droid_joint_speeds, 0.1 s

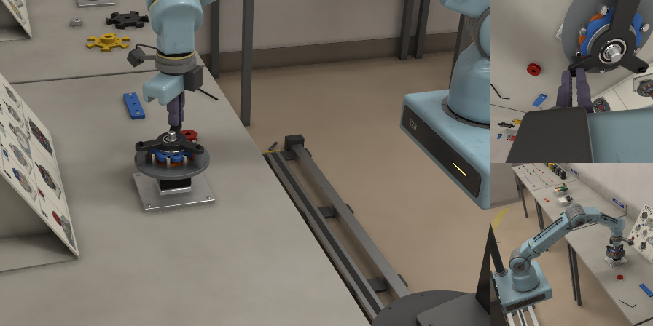R joints 19 51 28 83 -43 63 -140, 656 -28 116, -1 1 -100, 66 75 0, 7. Torso joints 532. Base. Camera 921 1213 743, -26 -83 -49, -96 29 2

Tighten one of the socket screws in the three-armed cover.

[-0.16, -0.07, -0.29, 0.04, 0.33, -0.13, 1.31, 0.93, 0.000, 0.000, 0.000, 0.00]
